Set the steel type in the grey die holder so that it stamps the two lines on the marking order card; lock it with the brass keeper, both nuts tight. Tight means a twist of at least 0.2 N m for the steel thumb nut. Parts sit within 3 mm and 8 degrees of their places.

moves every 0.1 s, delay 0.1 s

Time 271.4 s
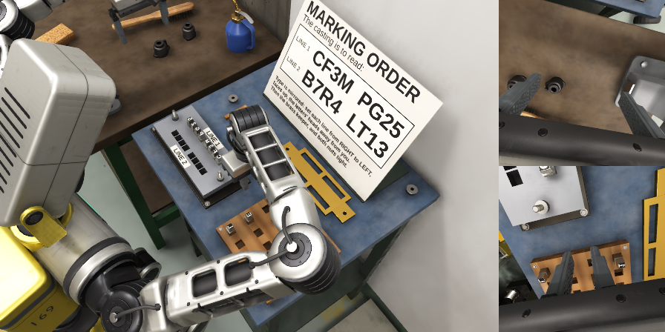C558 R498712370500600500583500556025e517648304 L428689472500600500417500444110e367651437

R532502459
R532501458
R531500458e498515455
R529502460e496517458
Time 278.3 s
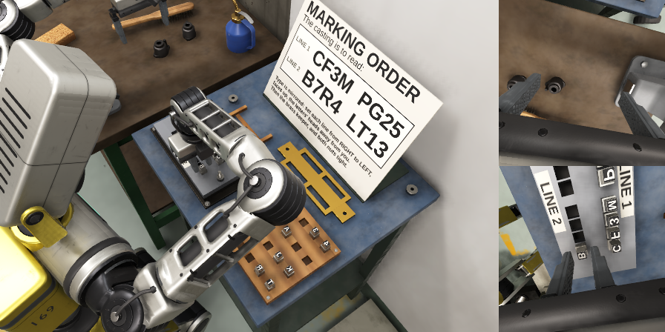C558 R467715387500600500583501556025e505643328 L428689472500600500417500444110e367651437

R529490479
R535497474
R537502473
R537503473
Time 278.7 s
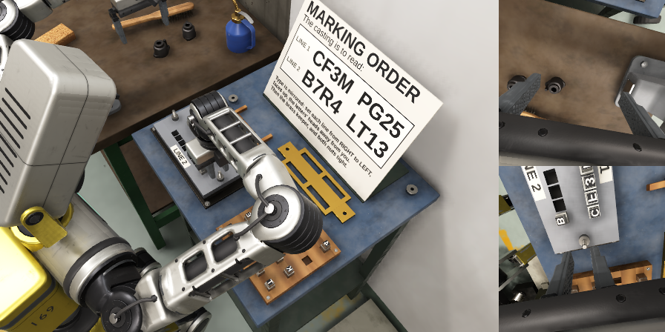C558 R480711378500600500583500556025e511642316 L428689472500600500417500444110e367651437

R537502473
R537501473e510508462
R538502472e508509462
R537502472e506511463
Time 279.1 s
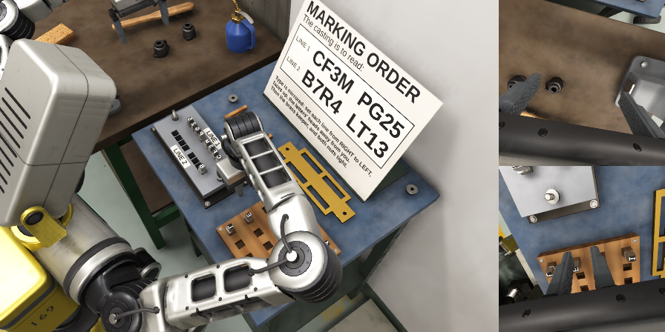C558 R496712366500600500583500556025e517647300 L428689472500600500417500444110e367651437

R535506473
R530513478
R522517485
R511511493
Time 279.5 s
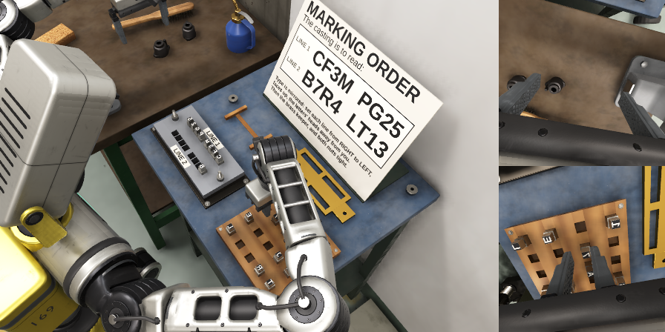C558 R510716356499600500583501556025e519652286 L428689472500600500417500444110e367651437

hold
hold
hold
R499506500
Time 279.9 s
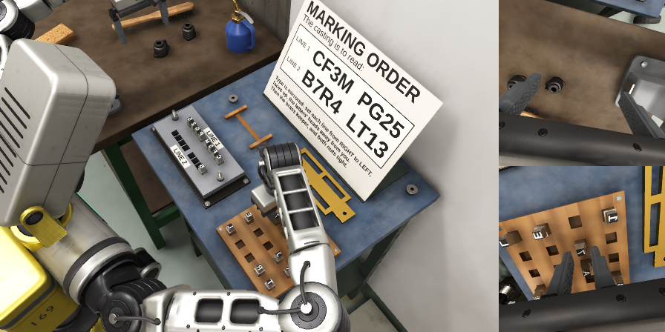C558 R511718355500600499583501556025e520654284 L428689472500600500417500444110e367651437

R499512500
R499512500
R500508500
hold
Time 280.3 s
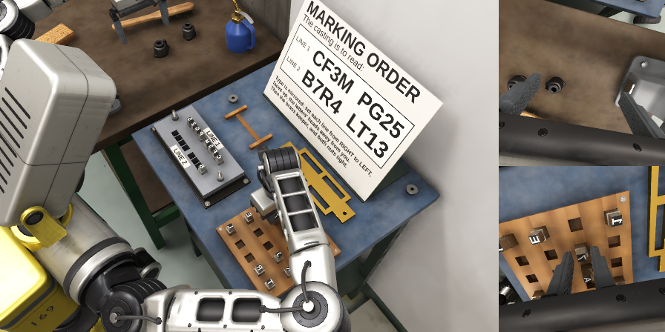C558 R511722355500600499583500556025e520656285 L428689472500600500417500444110e367651437

hold
R500500500500500500475
hold
hold
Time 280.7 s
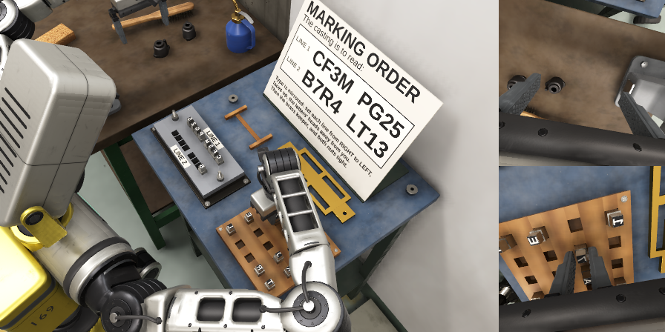C558 R511722355500600499583500556012e521656285 L428689472500600500417500444110e367651437

hold
R500498500
R500490500
R499479501
R497470502e495487499
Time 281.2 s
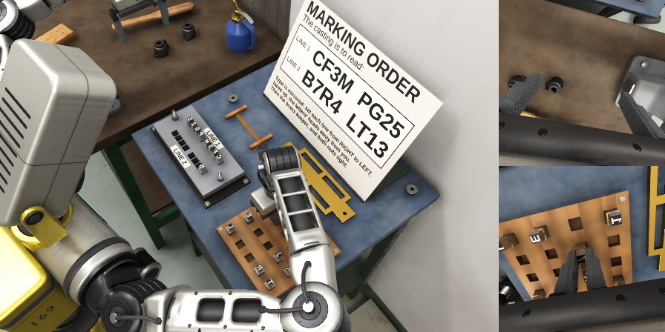C558 R511719355500600499583501556012e520655284 L428689472500600500417500444110e367651437

R492466506e494483504
R480470515e494481516
R468477524500500500500e493480528
R460487531e492481537
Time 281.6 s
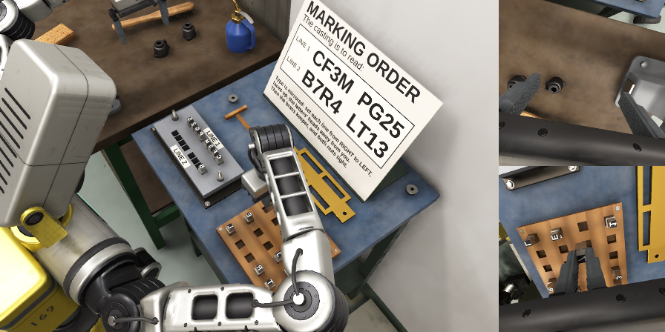C558 R507708358500600500583500556012e518649287 L428689472500600500417500444110e367651437

R457495534e491484542
R456500534e488486544
R456501534e485488545
R456501535e482490545
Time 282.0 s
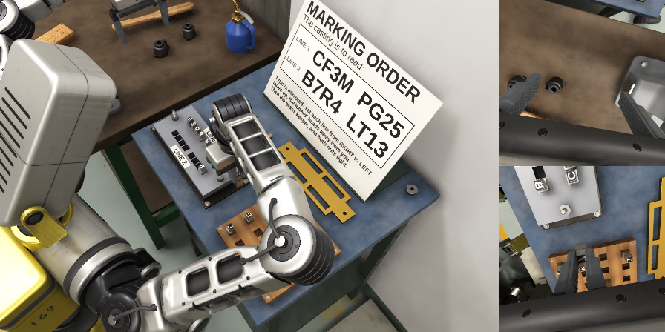C558 R489704372500600499583500556012e514642305 L428689472500600500417500444110e367651437

R457500534e479492544
R462500530e480495538
R469501525e482497531
R479505517
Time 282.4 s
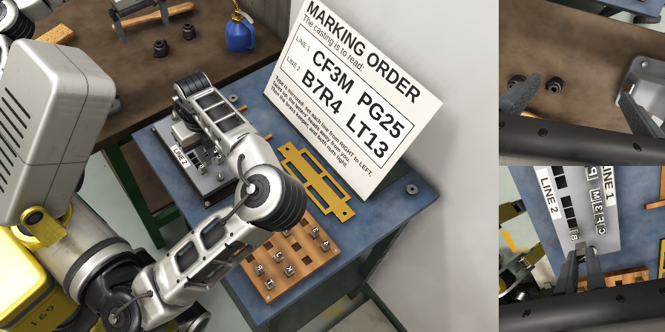C558 R471705385500600499583500556012e505638323 L428689472500600500417500444110e367651437

R487510510
R494515505
R498517502
R500514500
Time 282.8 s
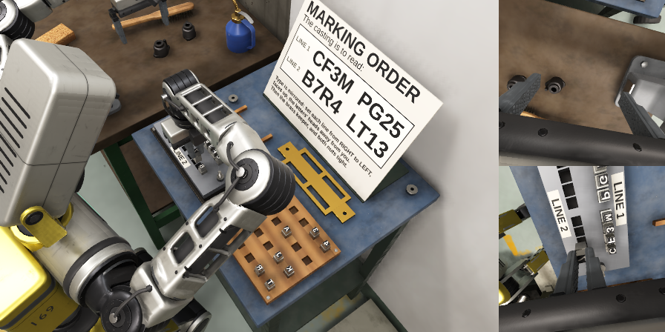C558 R465710391500600500583500556012e501639330 L428689472500600500417500444110e367651437

R500509499
R500505499
hold
R501500500
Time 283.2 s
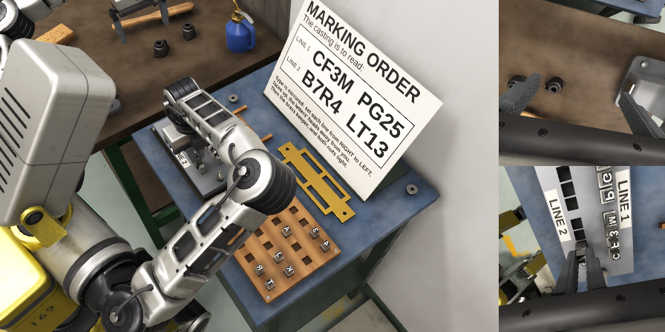C558 R464713391500600500583500556012e502641331 L428689472500600500417500444110e367651437

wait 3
R500501500
R500502500
R501504499
R501506499
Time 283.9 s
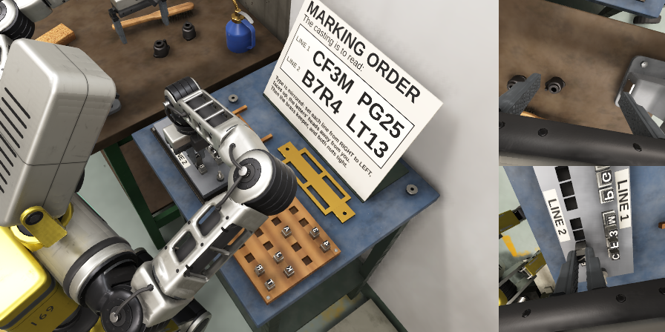C558 R465714391500600500583500556012e502641331 L428689472500600500417500444110e367651437

R500506500
R500506500
R500506500
R500506500
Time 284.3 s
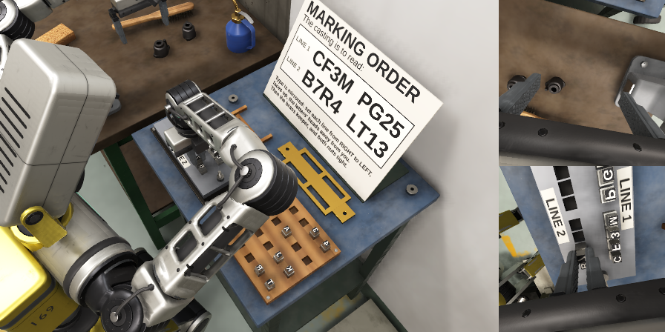C558 R465716390500600500583500556012e502642332 L428689472500600500417500444110e367651437

R500505500
R500504500
hold
R500501500
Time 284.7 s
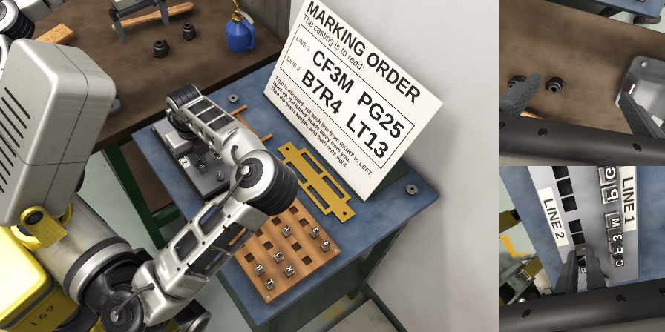C558 R465718390500600500583500556012e503643332 L428689472500600500417500444110e367651437

hold
hold
R500500500500500500514
R500500500500500500513
hold
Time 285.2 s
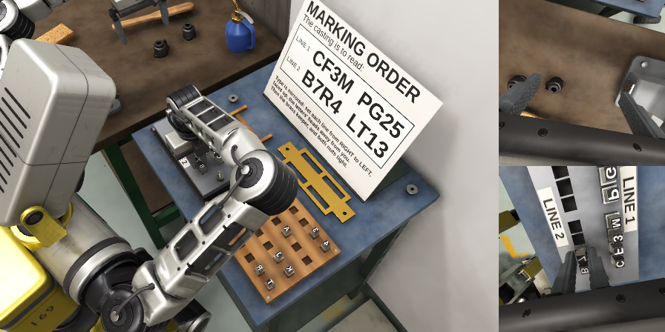C558 R465719390500600500583500556026e503643333 L428689472500600500417500444110e367651437

hold
R500496500
R501485500
R504478495
R510482482
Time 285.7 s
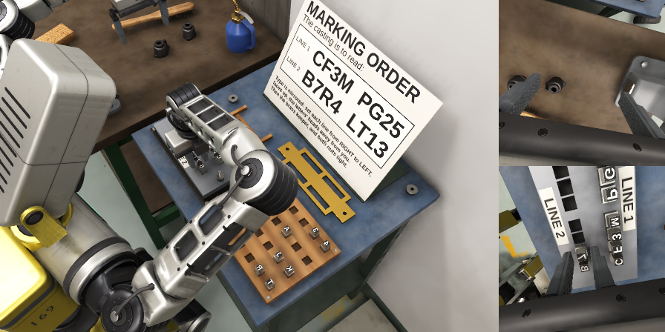C558 R465716390500600500583500556025e503642332 L428689472500600500417500444110e367651437

R517490468e514492466
R523497458e518495456
R525501452e520501450
R526502450e519506446
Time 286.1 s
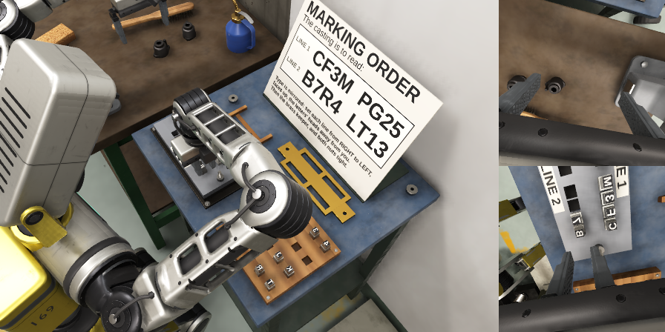C558 R470711381500600500583500556025e508639318 L428689472500600500417500444110e367651437

R527501450e516509443
R527501450
R528501450
R529502450
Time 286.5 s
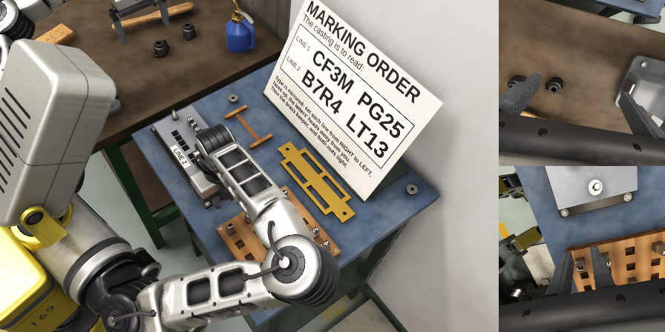C558 R483712358500600501583500556025e515643294 L428689472500600500417500444110e367651437

R529502450
R528502449e494535438
R525505453
R520514464
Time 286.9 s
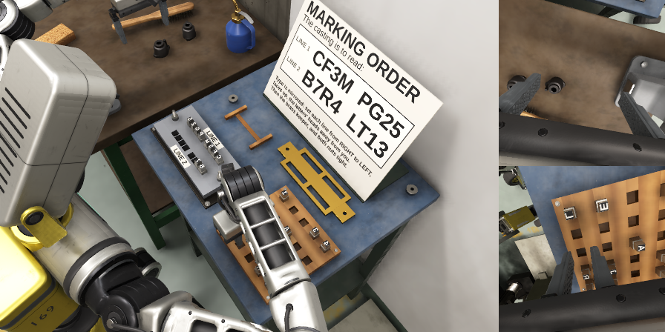C558 R495712336499600500583500556025e516657267 L428689472500600500417500444110e367651437

R514518476
R507511488
R502503496
hold
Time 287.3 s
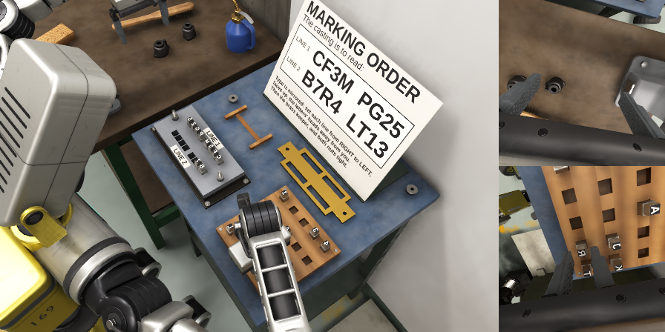C558 R501718325499600500583500556025e513669254 L428689472500600500417500444110e367651437

hold
R501506500
R500512501
R500512501
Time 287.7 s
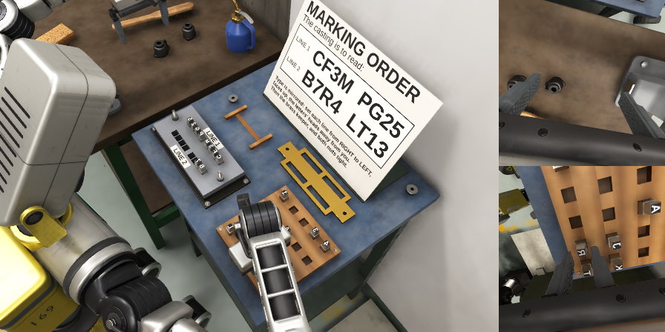C558 R501718325500600500583500556025e513669254 L428689472500600500417500444110e367651437

R500508500
hold
hold
R500500500
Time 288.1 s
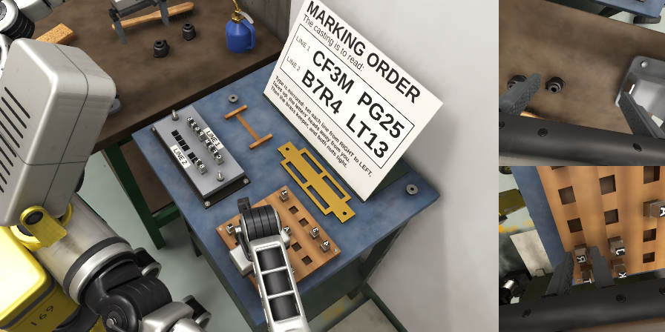C558 R501722326500600500583500556025e513670254 L428689472500600500417500444110e367651437

R500500500500500500475
hold
hold
hold
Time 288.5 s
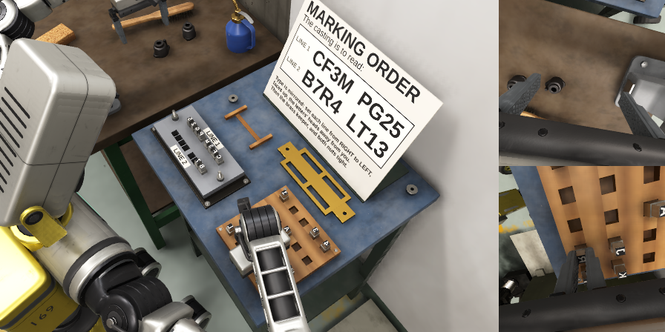C558 R501722326500600500583500556012e513670254 L428689472500600500417500444110e367651437

R500495500
R500485500
R499474502
R497467506
R492467516
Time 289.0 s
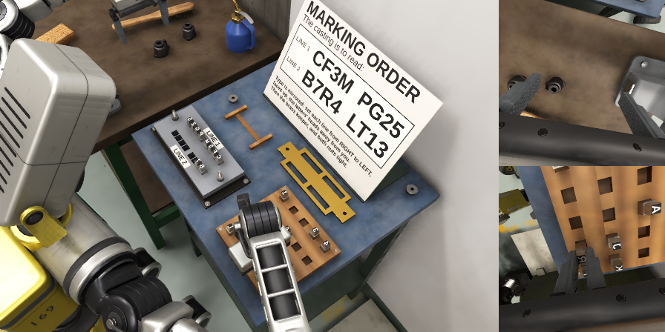C558 R501716326500600500583500556012e513669255 L428689472500600500417500444110e367651437

R485473529
R478482539
R475492544
R474499545
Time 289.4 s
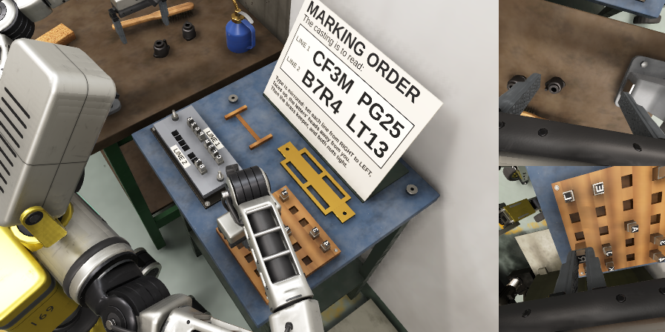C558 R495705337500600499583500556012e516655268 L428689472500600500417500444110e367651437

R475501546
R475500546e494477554
R474500546e490479554
R474500547e487484554
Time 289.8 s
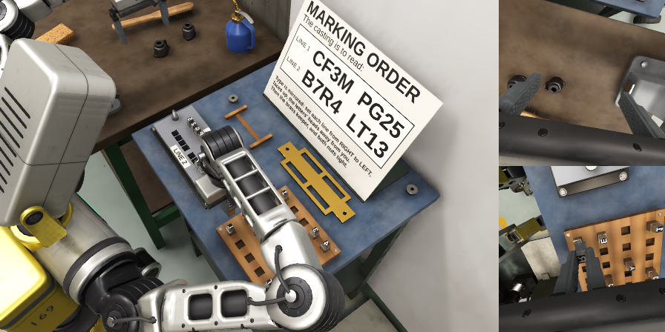C558 R485704353500600499583501556012e516643291 L428689472500600500417500444110e367651437

R474500547e485489553
R474500547e482493551
R474500548e479496550
R476500545
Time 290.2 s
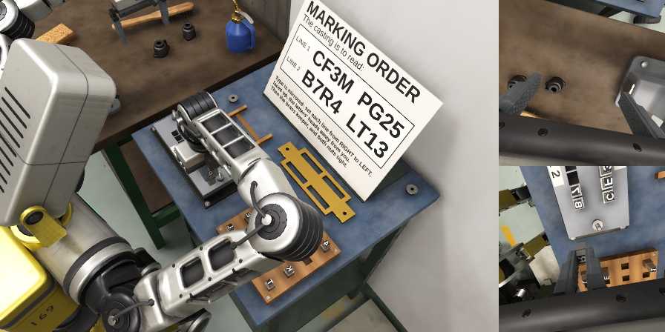C558 R474704373500600499583501556012e509638314 L428689472500600500417500444110e367651437

R479501539
R485503530
R490508520
R496513511
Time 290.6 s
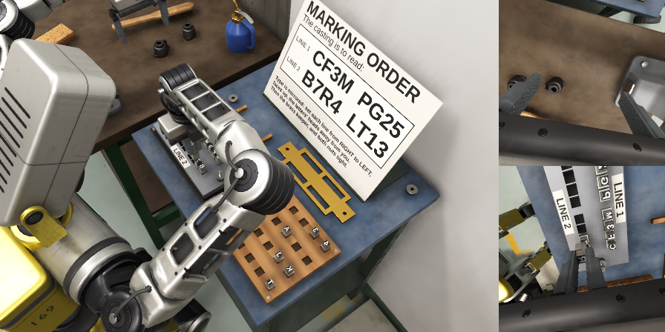C558 R463705392500600499583501556012e500638331 L428689472500600500417500444110e367651437

R499518505
R500517501
R501513500
R501507500
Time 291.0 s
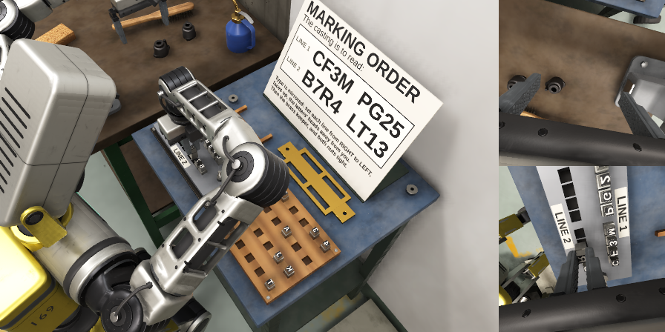C558 R462711395500600500583500556012e499641335 L428689472500600500417500444110e367651437

hold
hold
hold
R500501500
R501503499
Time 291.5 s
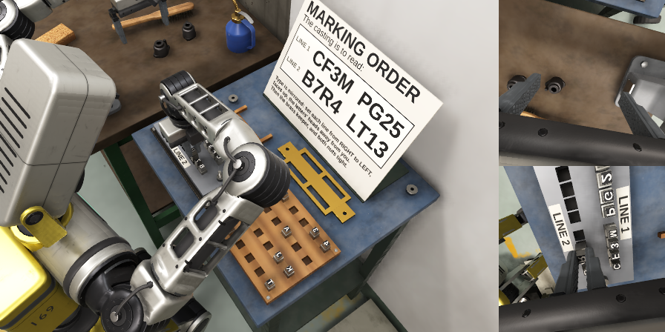C558 R462713395500600500583500556012e500642335 L428689472500600500417500444110e367651437

R501505499
R501505500
R500505500
R500505500
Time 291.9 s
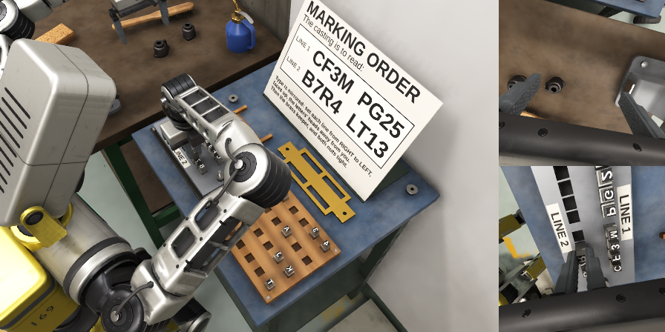C558 R462715394500600500583500556012e500643335 L428689472500600500417500444110e367651437

R500506500
R500506500
R500506500
R500505500
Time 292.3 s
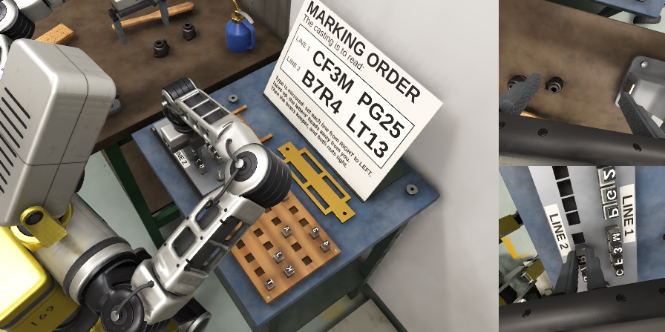C558 R462718394500600500583500556012e500644336 L428689472500600500417500444110e367651437

hold
hold
R500500500500500500515
R500500500500500500513
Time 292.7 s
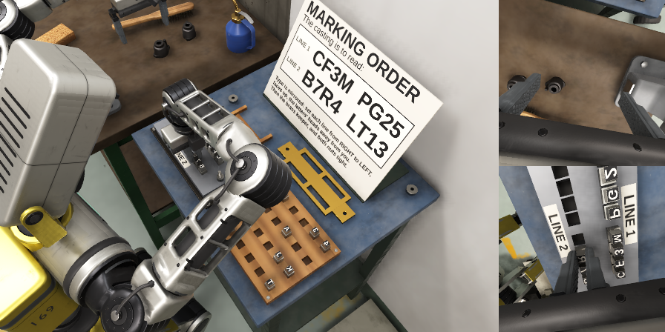C558 R462719394500600500583500556012e501644336 L428689472500600500417500444110e367651437

hold
hold
hold
R500491500
R501480499e497489494
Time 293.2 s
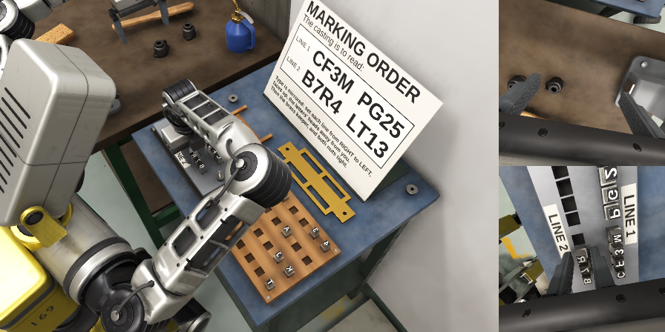C558 R462719394500600499583500556025e501644336 L428689472500600500417500444110e367651437

R511478493
R523485484
R534494475
R540499470
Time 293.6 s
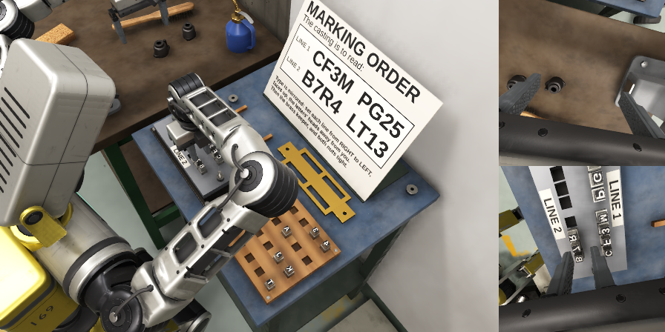C558 R469711390500600500583500556025e503641330 L428689472500600500417500444110e367651437

R542501469
R542501469e519505458
R543501468e516506457
R542501468e514509457
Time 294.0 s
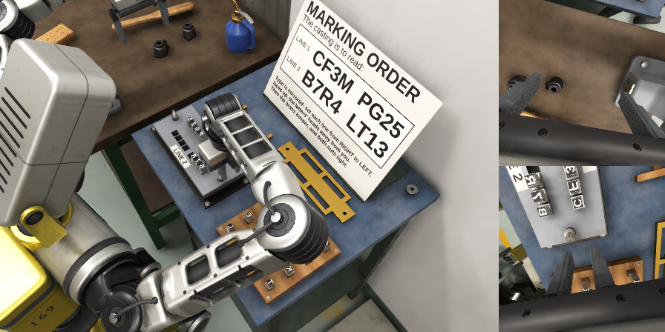C558 R487711377500600500583500556025e513643313 L428689472500600500417500444110e367651437

R542501468e512512457
R542501468e509513458
R542502468e506514460
R542502468e504515462
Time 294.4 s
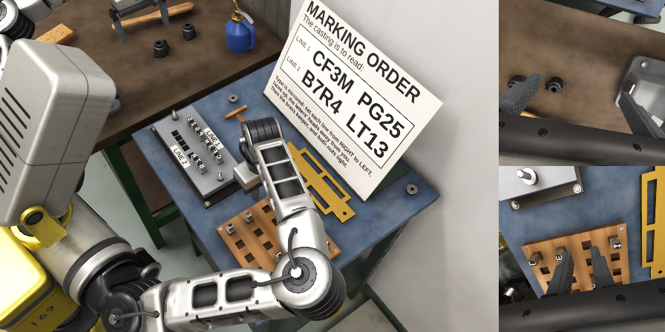C558 R502712365499600500583500556025e518648295 L428689472500600500417500444110e367651437

R542502468e502515465
R543502468e500514467
R543502468
R542502469
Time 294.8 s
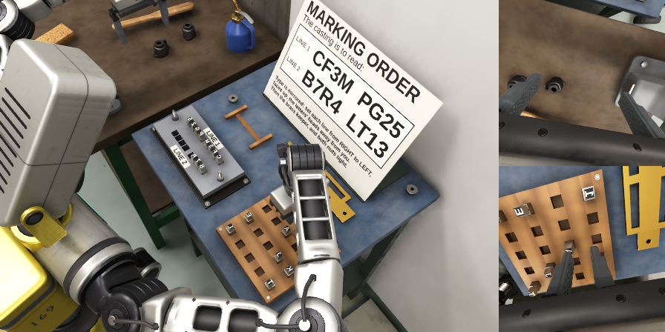C558 R523713350499600500583500556025e519654279 L428689472500600500417500444110e367651437

R536508474
R527516480
R515514488
hold
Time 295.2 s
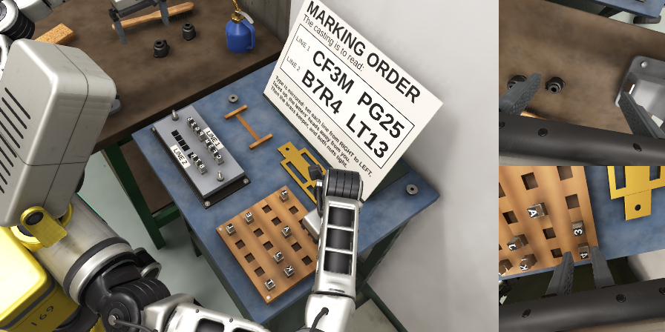C558 R536716340499600500583501556025e519661270 L428689472500600500417500444110e367651437

hold
R500500501
hold
R500505500
